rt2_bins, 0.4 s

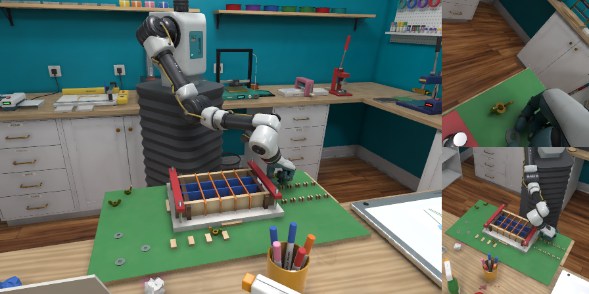R 548 -141 8, 0 0 -100, 30 95 0, 7, tips 18 31 107, 18 61 108, 6 44 64, -10 41 57, -22 41 52. Base. Camera 888 -972 522, -53 75 -39, 81 58 2

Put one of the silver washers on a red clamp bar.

0 128 128 140 128 128 128 255 128 128 128 128 128 128 128 128 128 128 128 128 128 128 128 128 128 128
